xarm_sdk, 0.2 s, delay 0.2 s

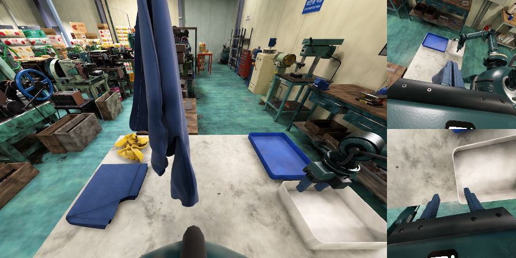R 362 -405 218, 5 4 -100, 7 -100 -4, 59. L 427 87 789, 8 -77 -63, -100 -10 0, 3. Base. Head 0 36. Camera 117 0 647, 81 0 -59, 0 -100 0
right.set_servo_cartesian([361.6, -405.3, 217.7, -177.9, -2.7, 3.8])
right.set_gripper_position(454)
left.set_servo_cartesian([427.4, 86.7, 788.6, -179.9, -50.7, -84.5])
left.set_gripper_position(20)
base.move(0.0, 0.0, 0.0)
head.move(0.0, 35.9)

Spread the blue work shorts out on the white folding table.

right.set_servo_cartesian([369.6, -383.7, 237.0, -173.2, -9.8, 10.9])
left.set_servo_cartesian([442.2, 91.3, 783.5, -178.7, -51.9, -73.3])
left.set_gripper_position(1)
head.move(0.0, 35.8)
